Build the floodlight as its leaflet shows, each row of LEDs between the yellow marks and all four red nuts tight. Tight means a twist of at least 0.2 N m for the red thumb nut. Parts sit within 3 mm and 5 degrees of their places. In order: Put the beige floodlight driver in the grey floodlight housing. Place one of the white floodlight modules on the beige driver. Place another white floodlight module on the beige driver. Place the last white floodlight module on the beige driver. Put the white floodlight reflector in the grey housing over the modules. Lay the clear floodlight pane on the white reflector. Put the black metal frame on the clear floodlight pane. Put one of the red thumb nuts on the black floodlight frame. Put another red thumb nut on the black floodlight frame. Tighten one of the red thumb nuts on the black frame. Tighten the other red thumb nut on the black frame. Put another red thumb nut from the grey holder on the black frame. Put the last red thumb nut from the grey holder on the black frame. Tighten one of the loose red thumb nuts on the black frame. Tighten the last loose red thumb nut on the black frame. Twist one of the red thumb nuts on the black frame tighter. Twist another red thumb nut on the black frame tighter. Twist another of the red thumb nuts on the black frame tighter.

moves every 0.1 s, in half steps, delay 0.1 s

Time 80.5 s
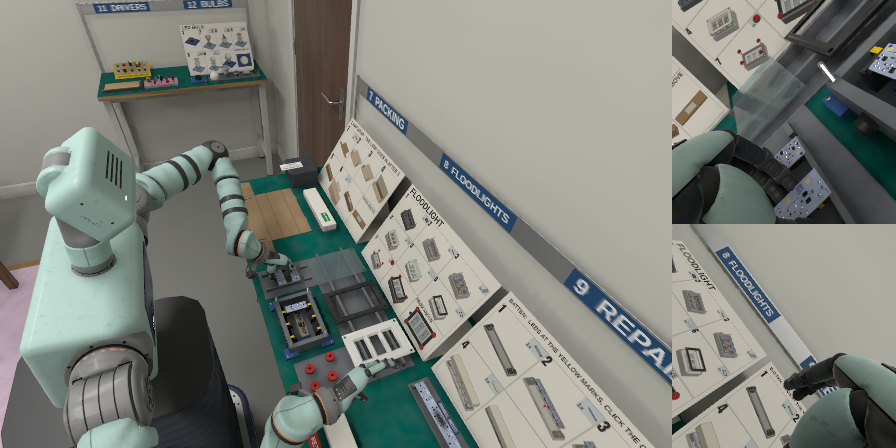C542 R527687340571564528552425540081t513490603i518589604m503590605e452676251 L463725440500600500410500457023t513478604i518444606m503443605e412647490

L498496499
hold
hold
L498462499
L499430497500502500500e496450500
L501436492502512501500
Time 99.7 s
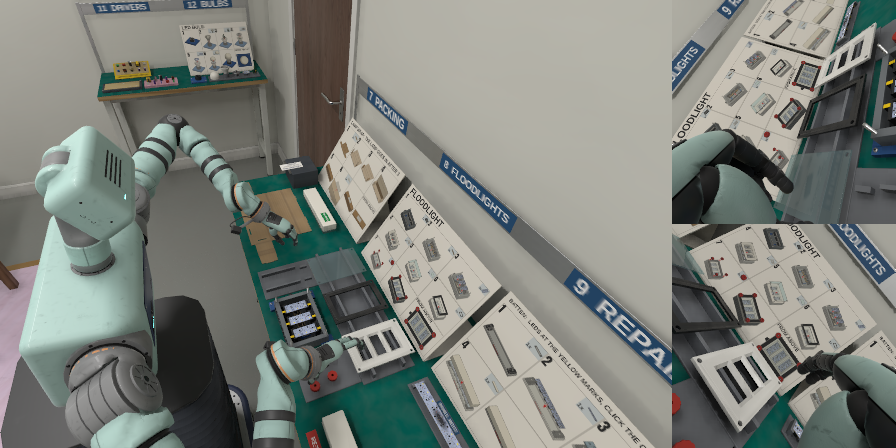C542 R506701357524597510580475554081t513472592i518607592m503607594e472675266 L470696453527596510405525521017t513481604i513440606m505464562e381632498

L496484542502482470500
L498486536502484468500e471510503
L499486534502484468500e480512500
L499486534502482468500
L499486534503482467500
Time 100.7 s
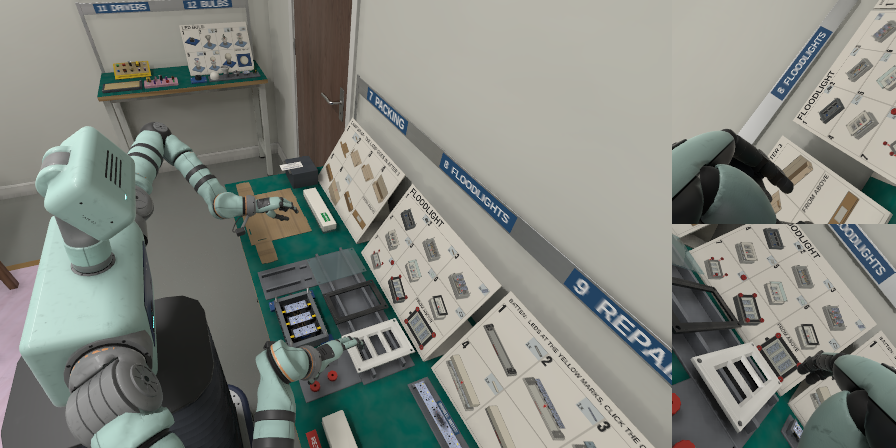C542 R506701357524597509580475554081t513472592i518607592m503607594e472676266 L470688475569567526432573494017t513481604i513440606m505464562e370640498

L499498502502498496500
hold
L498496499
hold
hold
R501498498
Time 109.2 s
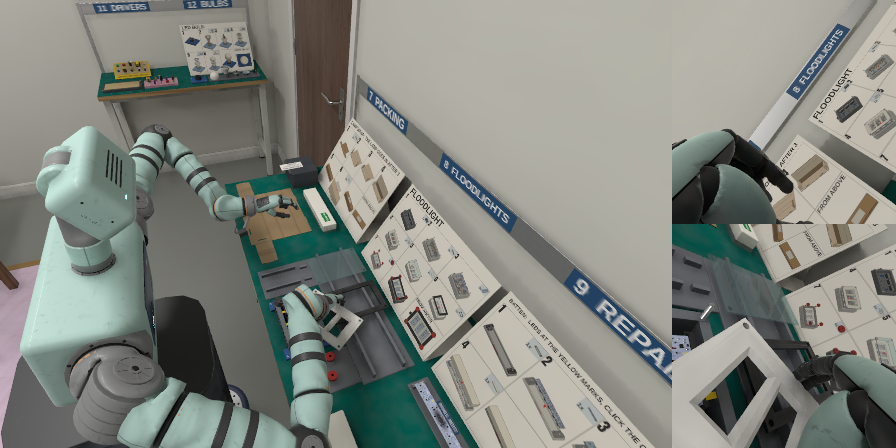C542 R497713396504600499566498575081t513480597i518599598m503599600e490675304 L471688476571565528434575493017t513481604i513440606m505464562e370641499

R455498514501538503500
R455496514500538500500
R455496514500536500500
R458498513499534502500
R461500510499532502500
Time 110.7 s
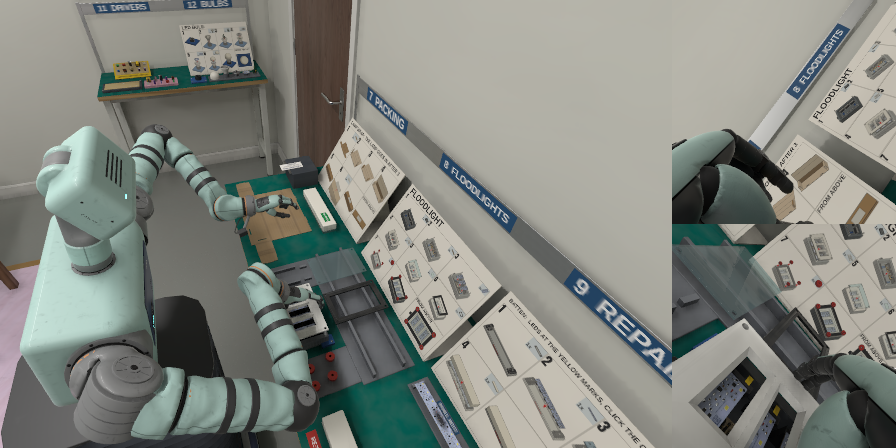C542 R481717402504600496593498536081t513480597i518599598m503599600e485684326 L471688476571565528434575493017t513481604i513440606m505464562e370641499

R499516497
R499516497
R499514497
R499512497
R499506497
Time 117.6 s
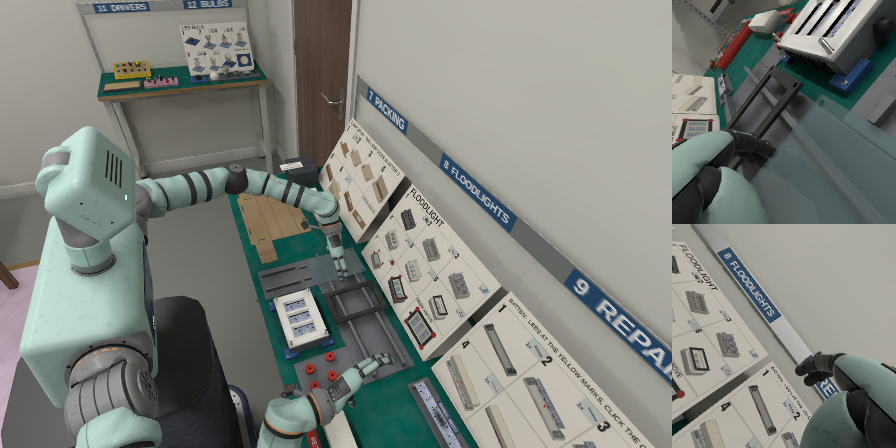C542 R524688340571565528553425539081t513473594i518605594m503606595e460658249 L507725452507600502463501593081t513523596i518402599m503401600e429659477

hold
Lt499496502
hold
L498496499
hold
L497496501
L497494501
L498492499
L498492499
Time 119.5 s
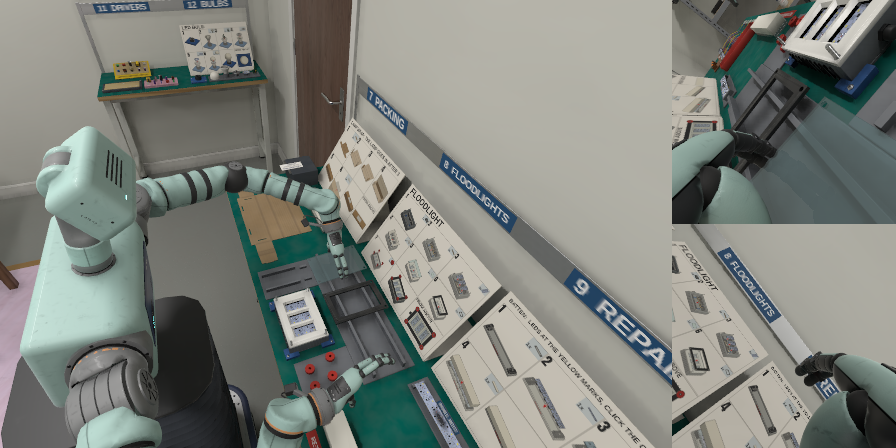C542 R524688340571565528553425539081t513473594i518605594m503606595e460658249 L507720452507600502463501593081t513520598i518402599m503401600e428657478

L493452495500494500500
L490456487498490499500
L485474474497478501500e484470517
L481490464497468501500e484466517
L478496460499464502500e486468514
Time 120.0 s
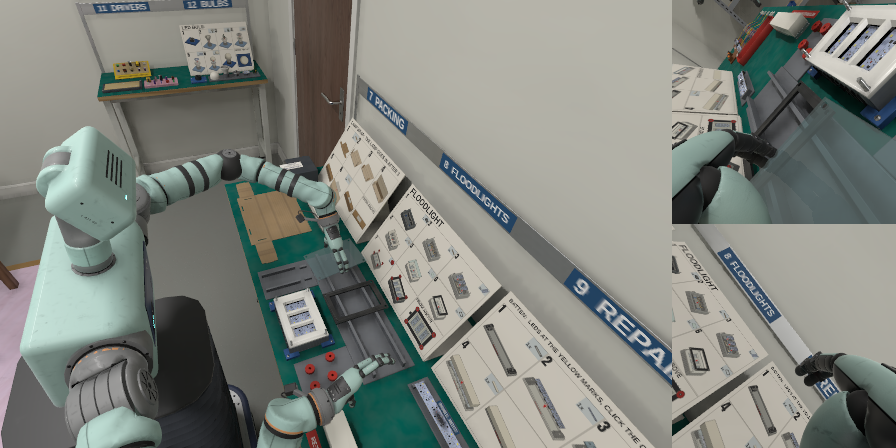C542 R524688340571564528553425539081t513473594i518605594m503606595e460658249 L504712447506600502448501585081t513520598i518402599m503401600e424648483

L478496460500464500500t498497501i500507503m501503501e492462508
L478496458498464499500
L478498458497464501500
L478498458497464501500
L477496458499464502500
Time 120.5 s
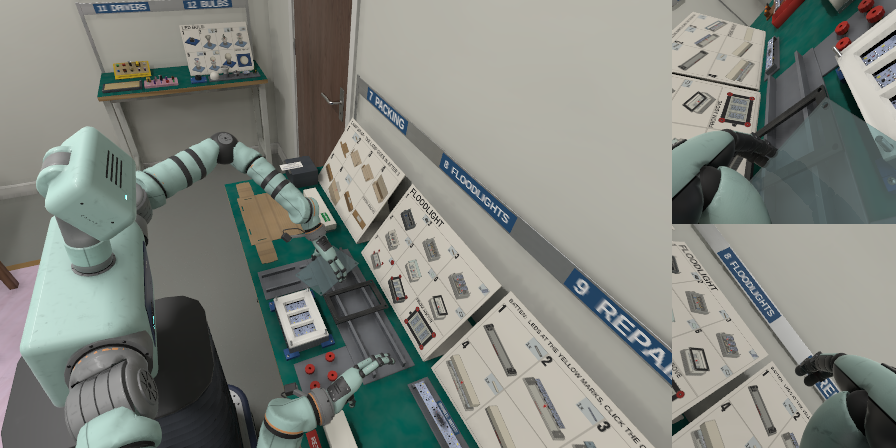C542 R524688340571564528553425539081t513473594i518605594m503606595e460658249 L499713435505600503421502562081t512520598i518402599m504401600e425633482

R498496499 L475496457499464502500
L477498458498464499500t500497501m499504501
L479498461498464499500
L479496461498462499500
L478496458498462499500
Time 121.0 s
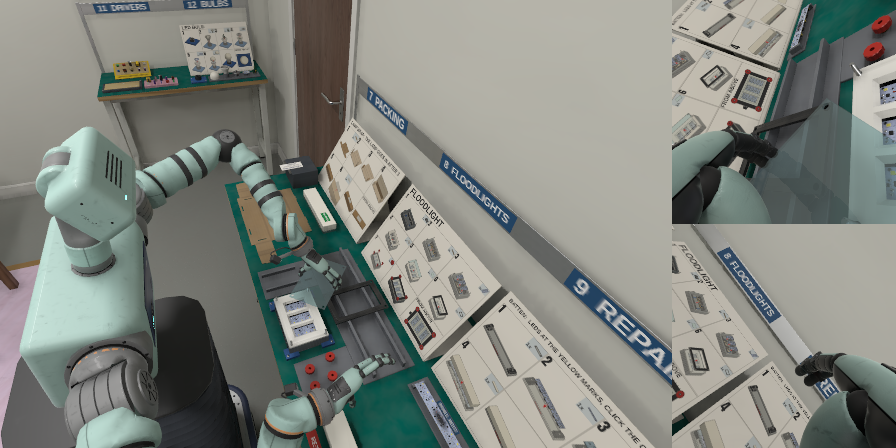C542 R524688340571565528553425539081t513473594i518605594m503606595e460658249 L493713424503600504405502531081t512520598i518402599m504401600e427635480

L480496459498464499500
L478498458498464499500
L478498458499464502500
L478496458499464502500e539502460
L478496460500464500500e541500454
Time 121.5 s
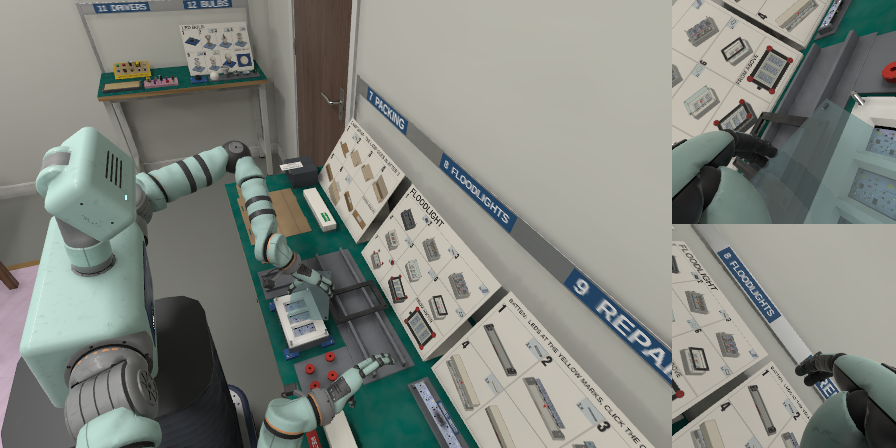C542 R524688340571565528553425539081t513473594i518605594m503606595e460658249 L487713412501600503400501496081t512520598i518402599m503401600e435639473

L478498460500462500500e541502450
L479498461497464501500e538502446
L482496464498468499500
L484498472500474500500
L489496485500486500500
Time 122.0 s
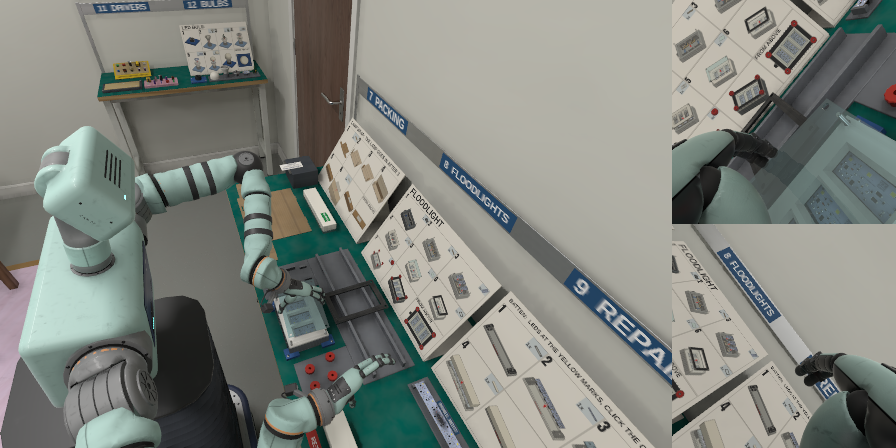C542 R524688340571565528553425539081t513473594i518605594m503606595e460658249 L482713402500600502406501465081t512520598i518402599m503401600e444638459

hold
hold
hold
Lt500497501i499506503
hold
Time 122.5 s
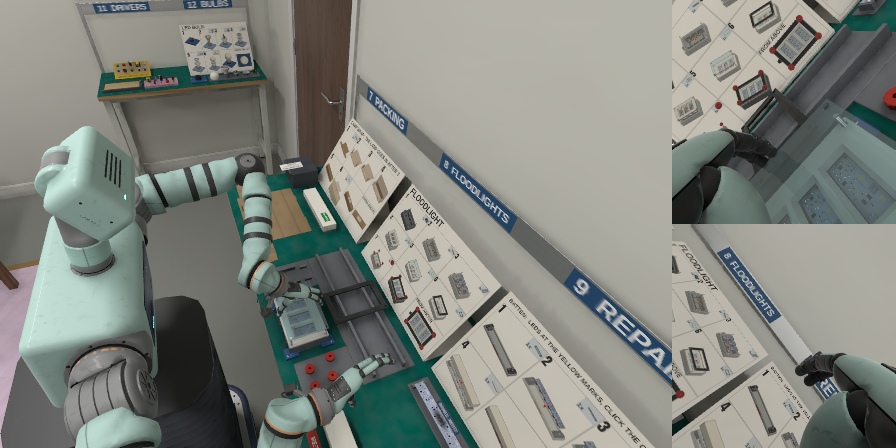C542 R524688340571565528553425539081t513473594i518605594m503606595e460658249 L482713402500600502407501464081t513520598i518402599m503401600e445638459

L498504499498498499500
L497518501496498500500
L497524501496500500500
L497522501496500498500
L497520501
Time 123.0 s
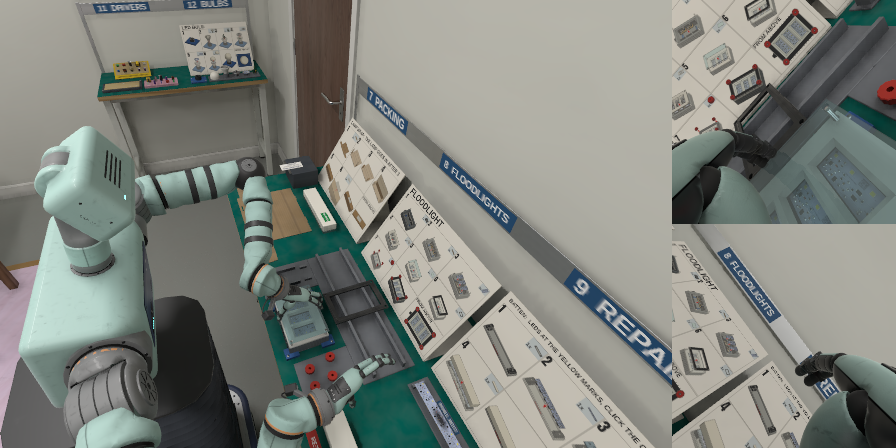C542 R524688340571565528553425539081t513473594i518605594m503606595e460658249 L482718401500600499407500463081t513520598i517401599m503401600e444643459

L497518501
L497512501
L497504501
hold
hold
Lt499498501i500503501m500502501
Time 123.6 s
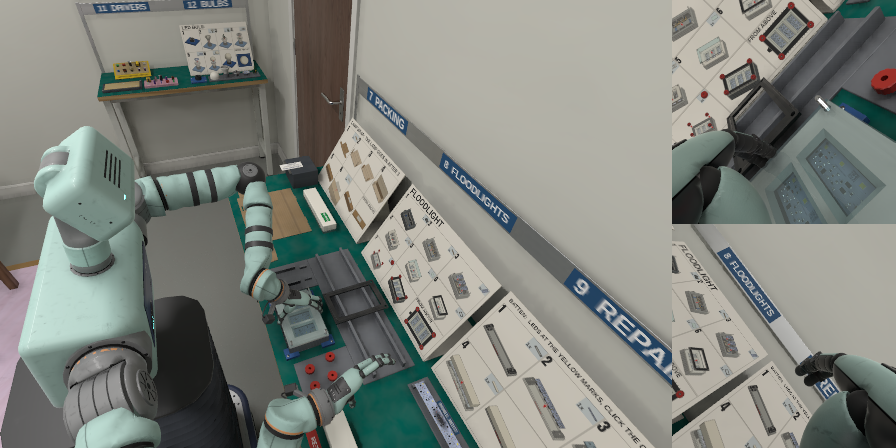C542 R524688340571564528553425539081t513473594i518605594m503606595e460658249 L482721401501600499407500463081t513520598i517401599m503400600e444645459

Lt499500500i500501500m500500501
Lt499501499i500499499m500499499
Lt499502498i500498499m500498498
Lt498503499i500498499m500498498
Lt499503498i500497498m500497498
Lt501505496i500494495m500495496
Lt502504497i500496496m500496497
hold
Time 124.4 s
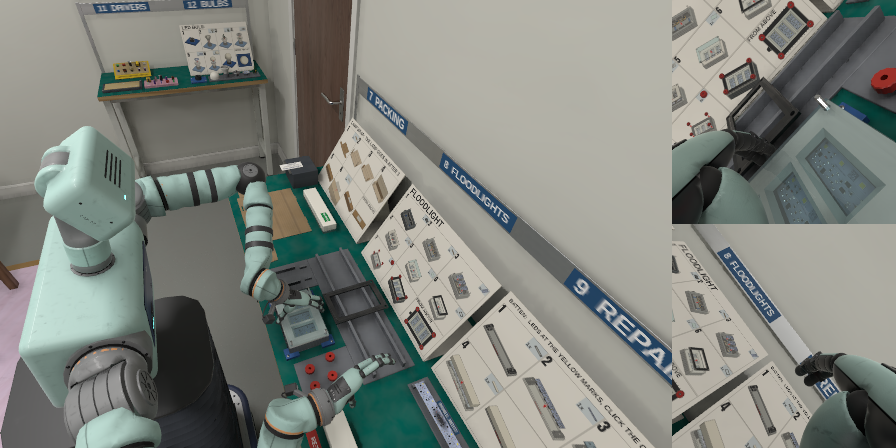C542 R524688340571565528553425539081t513473594i518605594m503606595e460658249 L482721401500600499407500463081t512525594i518396595m503396596e444645459

hold
hold
hold
L498484499i500501501
L498462499
L497444501500502500500t499499501m500501501
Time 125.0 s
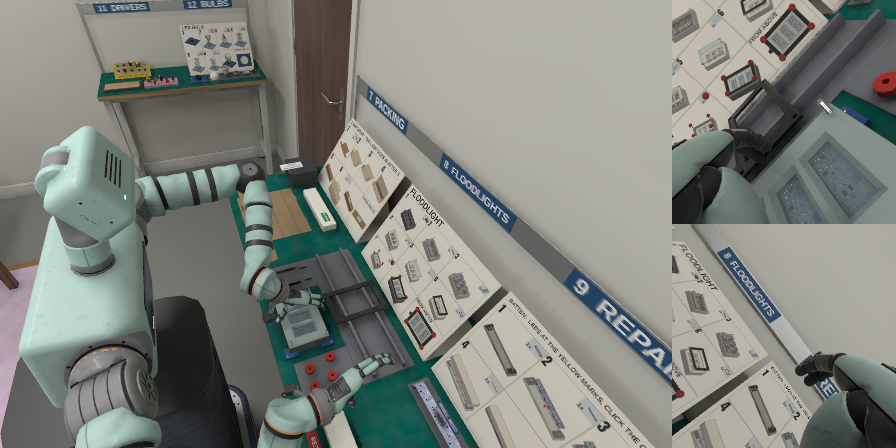C542 R524688340571565528553425539081t513473594i518605594m503606595e460658249 L482717401501600499407500463081t513527593i518395594m503394595e444643459

L500430504500504500500
L507440509500514500500t500495503i500504503m500505503
L516470518502526501500t500498501i500503501m500502500
L523492523500532500500i500503502m500502502
L525498523500534500500t500498502i500505504m500504504
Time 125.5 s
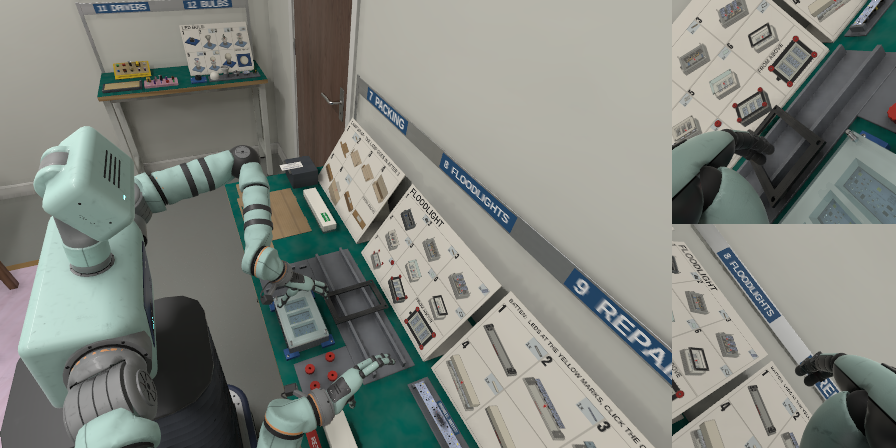C542 R524688340571564528553425539081t513473594i518605594m503606595e460658249 L486707404500600499402500480081t513524595i518399596m503398597e439637467

L525496523500536500500t500492505i500508505m500507505
L525496523500536500500t500491505i500505503m500506503
L526498522500536500500t500491505i500506503m500506503
L524498521498536499500t500493504m500505503
L523496523498536499500t500494503i500508505m500510504
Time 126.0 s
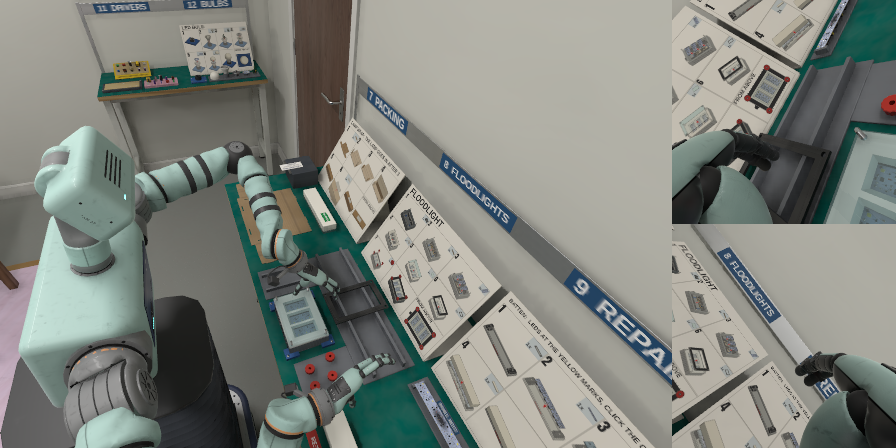C542 R524688340571565528553425539081t513473594i518605594m503606595e460658249 L494707410499600500401499515081t513514602i518406601m503406603e433638474

L522498524500536500500t500495502i500503502m500505502
L523498523500536500500t500495502i500507503m500508501e492490508
L525498523500536500500i500504501e500490500
L525496523501536498500t500492501i500509501m500506500e500494500
L525496523501536498500t500495501i500508501m500506501
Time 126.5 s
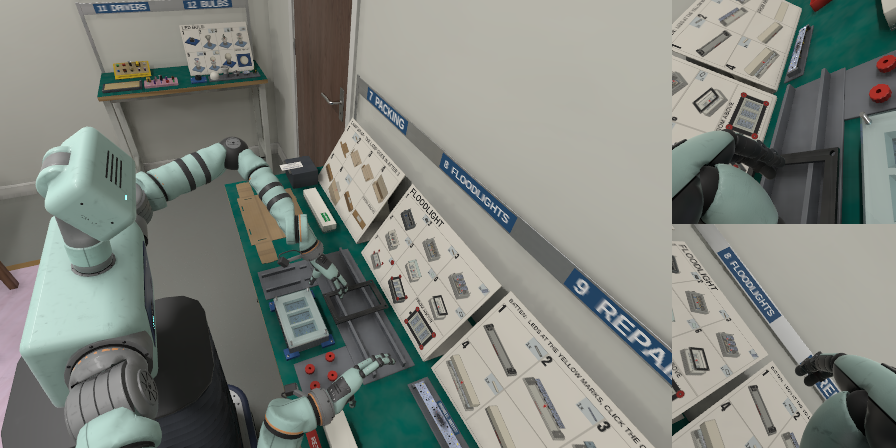C542 R524688340571565528553425539081t513473594i518605594m503606595e460658249 L501707416499600500412499548079t513506604i517415605m503416605e432636476

L526496522500536500500t500492500i500507500m500506500
L524496521500536500500t500497499i500506500m500505500
L523498523501536498500t500492500i500505500m500505500
L523498523501536498500t500496500i500506500m500505500
L523498523500536500500t500492500i500506500m500510500
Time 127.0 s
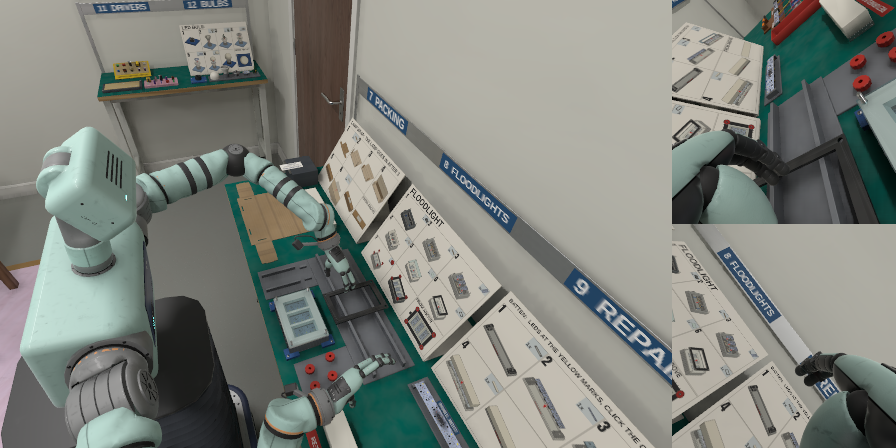C542 R524688340571565528553425539081t513473594i518605594m503606595e460658249 L509706423499600501434499575060t513497605i517425605m503424605e433644475

L524498521500536500500t500496500i500506500m500505500
L524498521501536498500t500492500i500506500m500508500
L524500521501534498500t500496500i500505500
L517516516500526500500t500496500i500505500m500505500
L507540509500514500500t500496500i500505500m500504500
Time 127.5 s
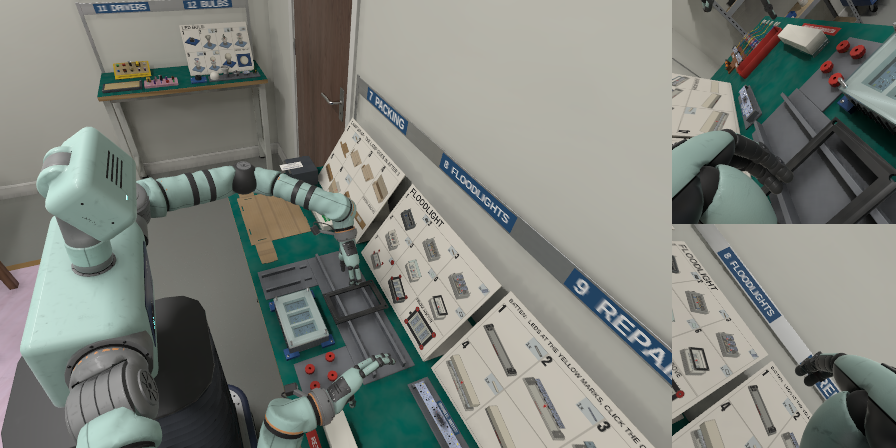C542 R524688340571565528553425539081t513473594i518605594m503606595e460658249 L516708428499600500461500592044t513489605i517434605m503434605e439653466

L500542504501506498500t500496500m500503500
L497520501t500496500
Li500502500m500502500
Li501500500m500501500
hold
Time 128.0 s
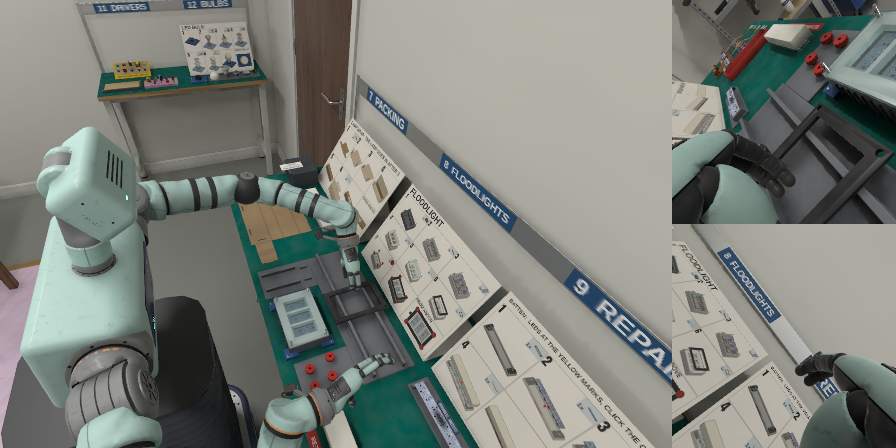C542 R524688340571564528553425539081t513473594i518605594m503606595e460658249 L516714428500600500463500593035t513485605i518437605m503437605e440657464

Li500499500
L497500501
L497518501
L497534501t500497500i500502500m500503500
L497530501498498499500t500496500m500501500
L497520501t501488498i500507499m500504499
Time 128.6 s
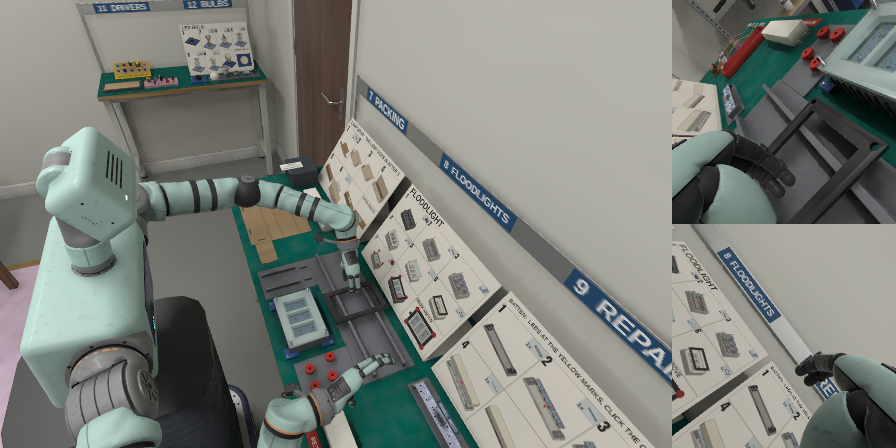C542 R524688340571565528553425539081t513473594i518605594m503606595e460658249 L516720428500600500463500593034t513484605i518438605m503438605e440661462

L497508501t500497500i500503500m500502500
Lt501491498i500506499m500504499e504496495
Lt499503501i500499501m500501501
Lt499500500i500501500m500502500
Lt499499501i500505501m500506501
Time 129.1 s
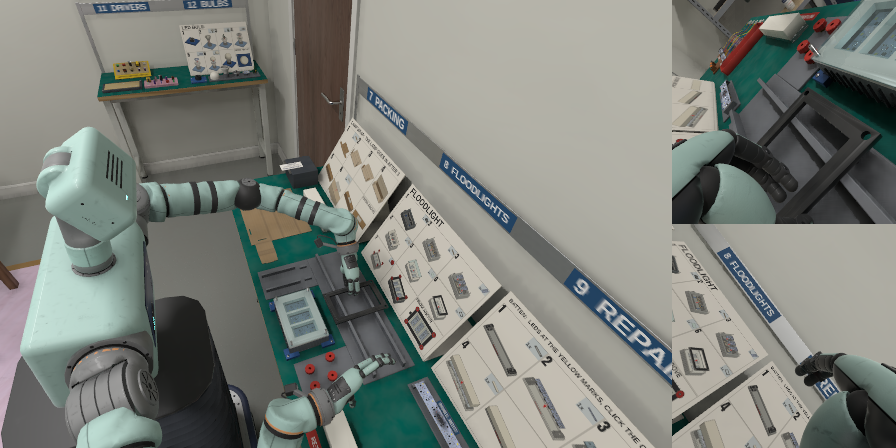C542 R524688340571564528553425539081t513473594i518605594m503606595e460658249 L517722428500600500463500593022t513477604i518443605m503442605e440661462

Lt500497500i500504500m500505500
Lt500496500i500505500m500505500
Lt500496500i500505500m500505500
Lt500496500
Lt500498500m500501500
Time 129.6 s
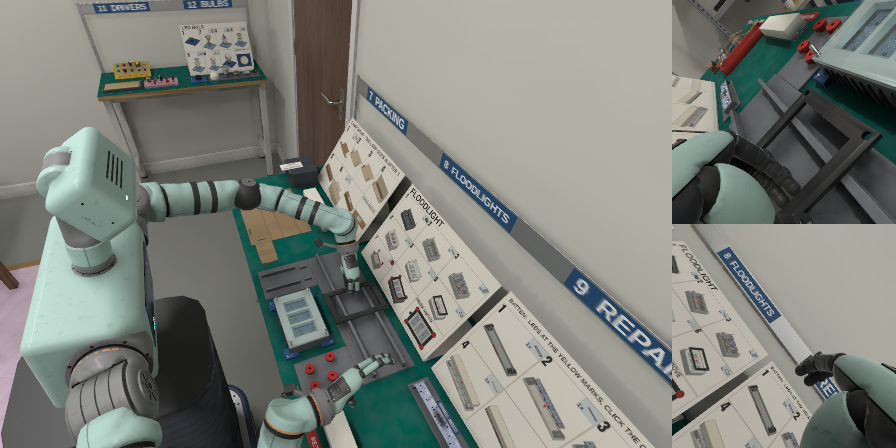C542 R524688340571564528553425539081t513473594i518605594m503606595e460658249 L517722428500600500463500593013t513474604i518448606m503448606e440661462

Lt501491497i500506498m500503498
Lt502481493i499511495m500506497
Lt503477490i499515493m500508496
Lt503477490i499515493
Lt503477490m501508496
Li499516493
Lm501509496
Li500511495
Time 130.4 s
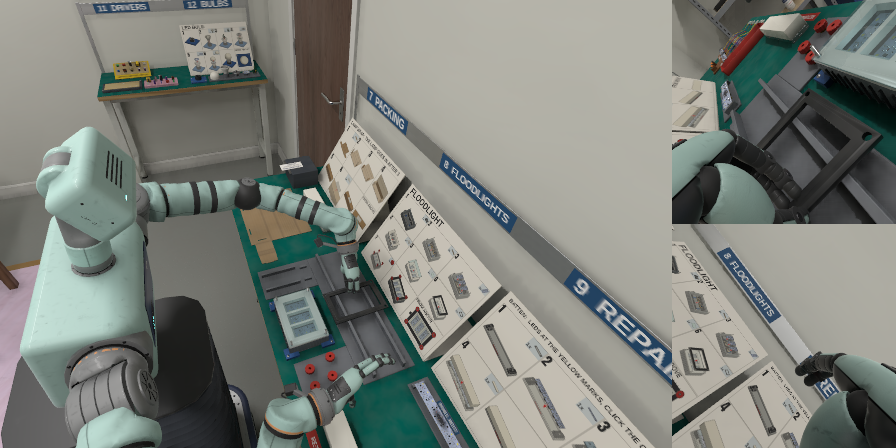C542 R524688340571564528553425539081t513473594i518605594m503606595e460658249 L517721428500600500463500593002t513467603i517454603m504451604e440661462

L497496503
L497490503
L496488500
Lt502483492i499509496
Lt502485494m500506498
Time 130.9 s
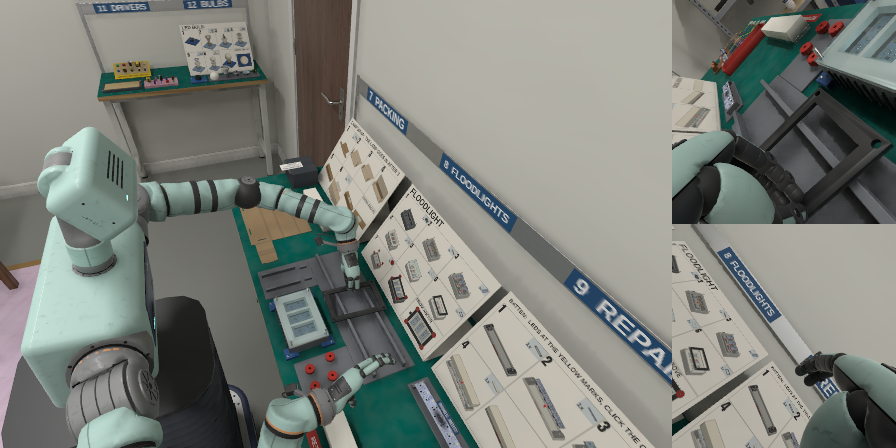C542 R524688340571565528553425539081t513473594i518605594m503606595e460658249 L517720428500600500462500593002t513467603i518455603m504451604e440660463

Lt502486494i499508497m500505498
L497498501t502487495i499507497
L497504501t502489495i499506497
L497508501t502489496i500505498m500504498
L496504500t501493498i500502499m500502499
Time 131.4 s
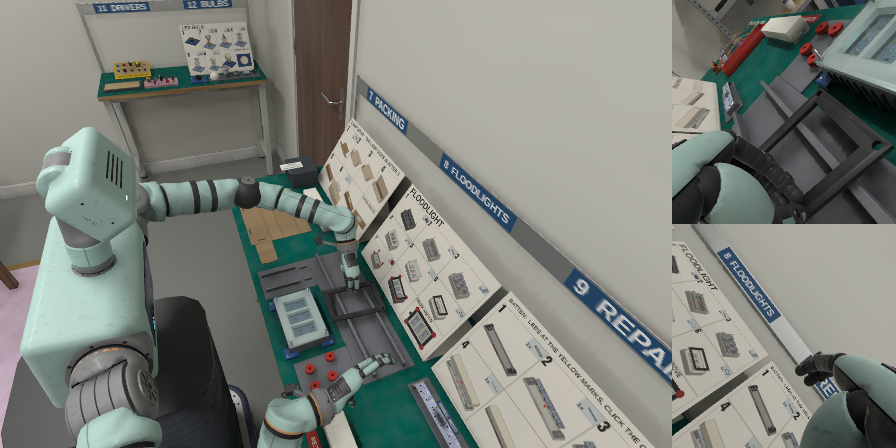C542 R524688340571565528553425539081t513473594i518605594m503606595e460658249 L517721428500600499463501593002t513468603i517455603m504451604e440661462

L496502500502502501500t501501500i500497501m500498500
Lt500511502i500487502m500491501
Lt500513501i500486502m500490501
L497502501t500515502i501484502
Lt500515501i500495500
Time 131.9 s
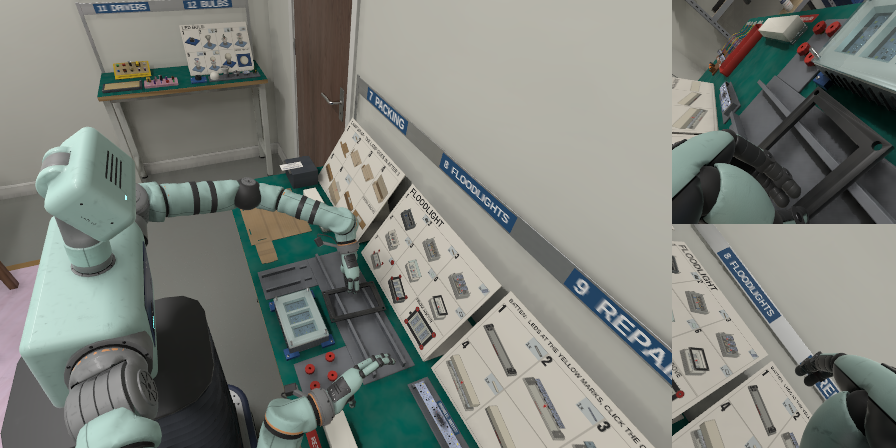C542 R524688340571564528553425539081t513473594i518605594m503606595e460658249 L517721428500600500463500593017t513472603i517444605m504443605e441661461

hold
Lt500502500i500501500m500498500
Lt500501500i500497500m500496500
Li500496500
hold
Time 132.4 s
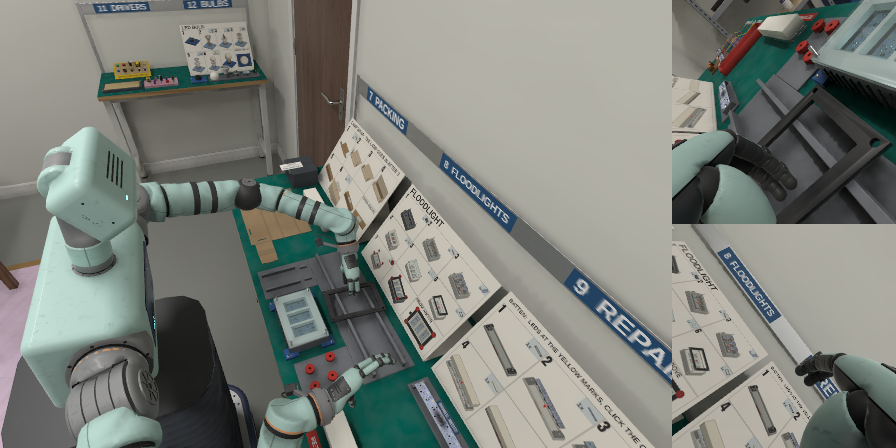C542 R524688340571564528553425539081t513473594i518605594m503606595e460658249 L516722428500600500463500593033t512484604i518439605m504439605e441661462

L497494501
L497484501
L496472500
L496464500
L496464500
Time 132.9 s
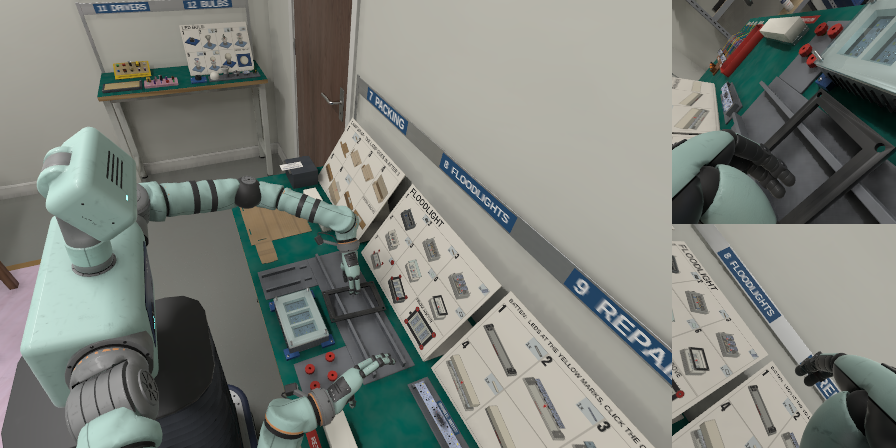C542 R524688340571564528553425539081t513473594i518605594m503606595e460658249 L516718428500600500463500593035t512484604i518437605m504437605e440658463

L497476501
hold
hold
hold
L495518502500510500500
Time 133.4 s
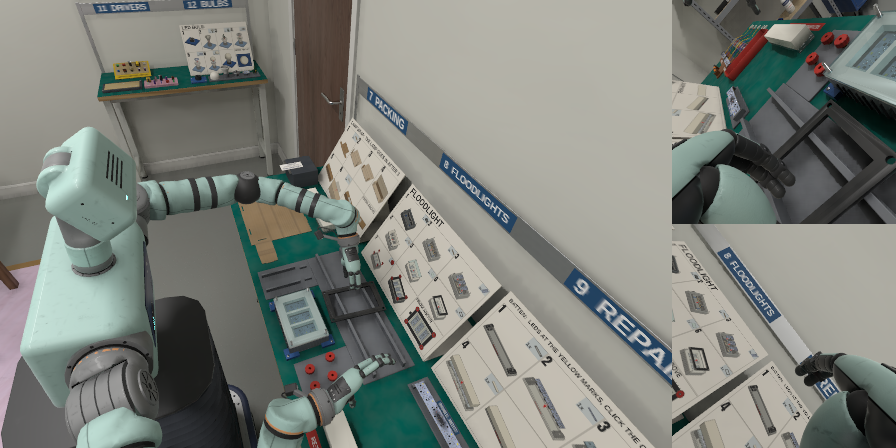C542 R524688340571565528553425539081t513473594i518605594m503606595e460658249 L517714428500600500463500593035t512484604i518437605m504437605e440657464

L495536502499518497500t500497500i500502500m500503500
L495534502499512497500t500496500m500501500
L495524502500504500500t501487498i500507499m500504499
L496512500t500499500i500501500m500501500
Lt501492498i500506499m500504499
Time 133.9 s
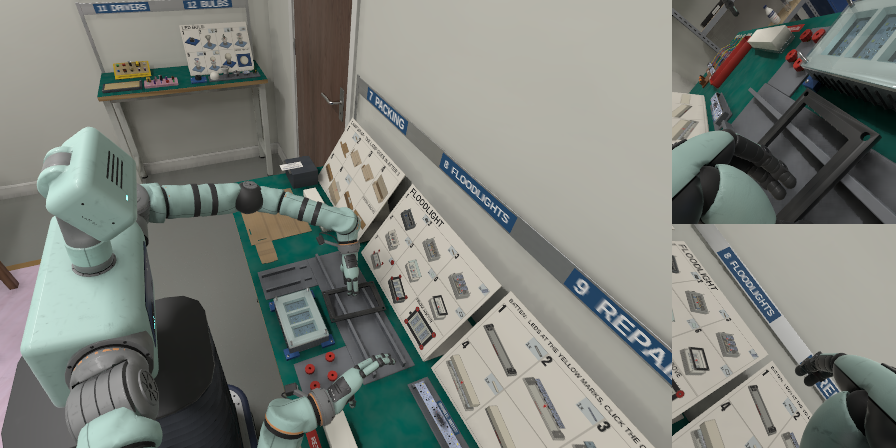C542 R524688340571565528553425539081t513473594i518605594m503606595e460658249 L516722429500600500472500596023t513476604i518441605m504440605e442662459

Lt500505501i500499501m500500501
Lt500501501i500501501m500502501
Lt500497501i500505500m500507500
Lt500497501i500505500m500506500
Lt500495500i500506500m500506500
Lt500495500i500504500m500505500
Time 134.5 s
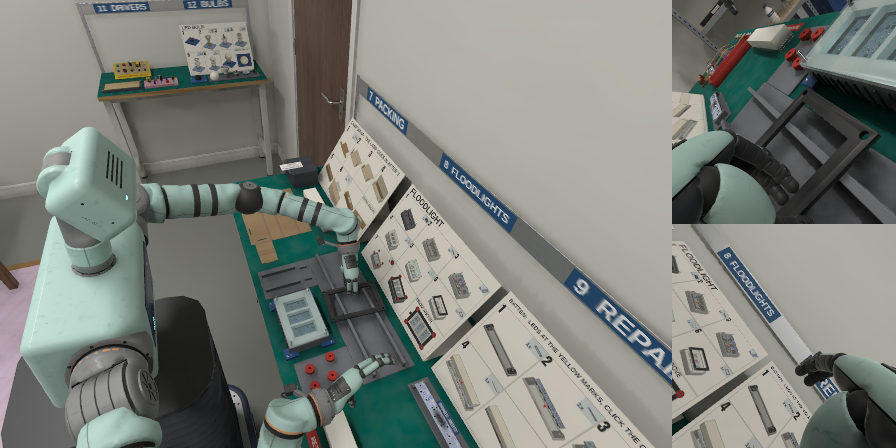C542 R524688340571565528553425539081t513473594i518605594m503606595e460658249 L516722429500600500472500596017t513475605i518446605m504447605e442662459

Lt500497500m500502500
Lt500492498i500504499m500503499
Lt501482493i500510496m500506497
Lt503474488i499516493m500509495
Lt503476489
Lt503475489i499516493m500510495
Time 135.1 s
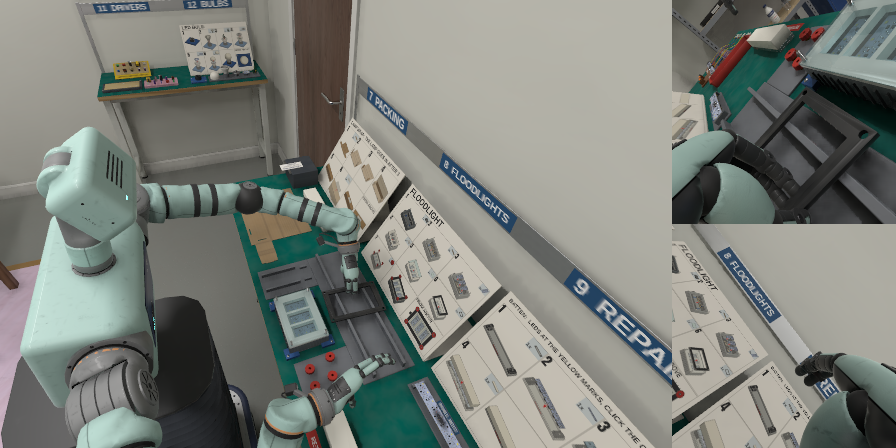C542 R524688340571565528553425539081t513473594i518605594m503606595e460658249 L516722429500600500472500596010t513471604i517449605m504449605e442662459

hold
hold
L497488501
L497482501
L496486500
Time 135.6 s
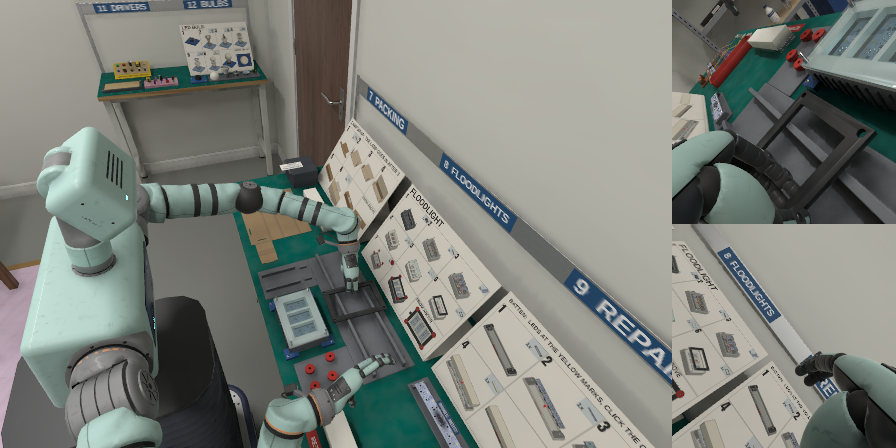C542 R524688340571565528553425539081t513473594i518605594m503606595e460658249 L516721429500600500472500596009t513471604i518449605m503449605e442661460

hold
hold
L497496501
Lt502476490m501509497
L496482500
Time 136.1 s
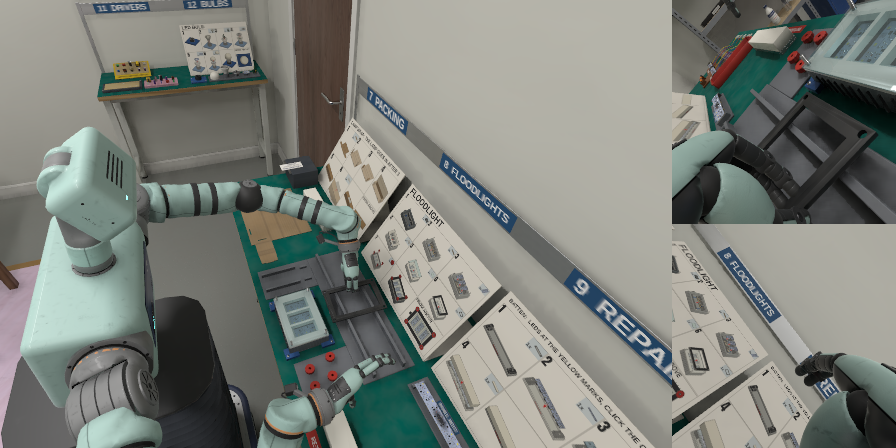C542 R524688340571565528553425539081t513473594i518605594m503606595e460658249 L516721429500600500472500596009t513471604i518449605m503449605e442661460

L496456500e501472507
L491446496500494500500t502477490i499515494e493466521
L480456490500484500500t502479491i499514495e479472539
L470474483498474499500t502480492
L465486479498466499500i500513495m500509496
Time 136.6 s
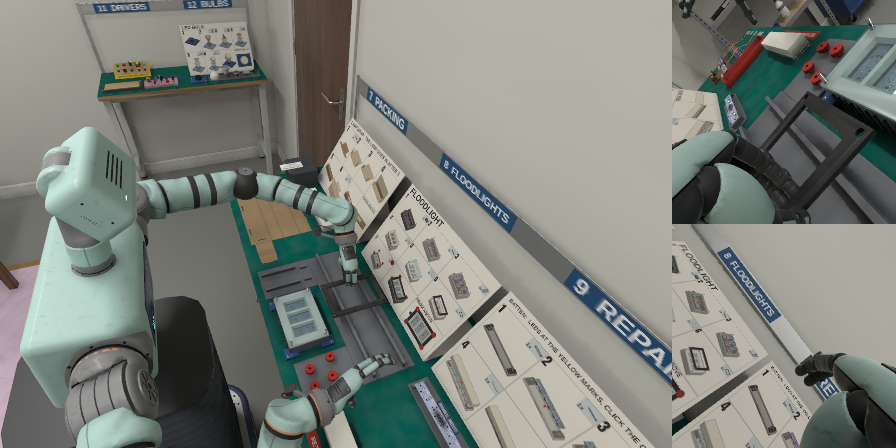C542 R524688340571565528553425539081t513473594i518605594m503606595e460658249 L513711426501600500460500592010t513471604i517449605m504449606e437653469

L462494476498464499500t502482493
L461496475496464498500m500508496
L461496475496464498500t502483493i500512495
L461496475498464499500t501484494
L462498476498464499500t501483494
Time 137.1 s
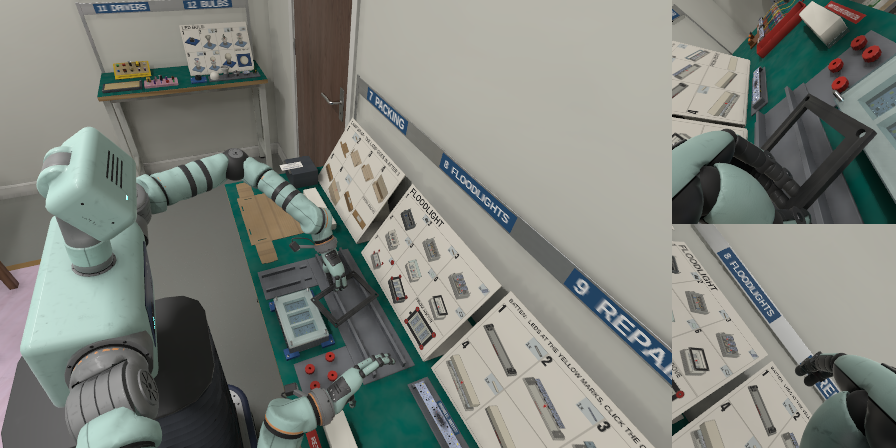C542 R524688340571564528553425539081t513473594i518605594m503606595e460658249 L503711420502600500431501572010t513471604i518449605m503449606e431643477

L462498476498464499500t502480492i499513495
L461496475498464499500t502478491i499514495m501509496
L461496475498464499500
L462496476498464499500t502477491i499515494
L462496476498462499500t502478491
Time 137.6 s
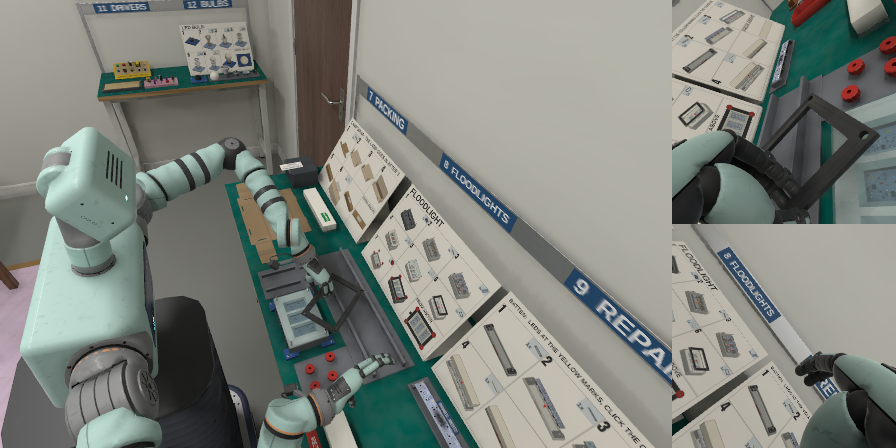C542 R524688340571564528553425539081t513473594i518605594m503606595e460658249 L493711413503600499411503545010t513471604i518450605m504449606e429639479

L463496474496462498500i499514494
L465498475498462499500t502480492i499513495
L462498476498462499500t502481493
L462496476499464497500i499512495m499508496
L463496474499464497500t502482493
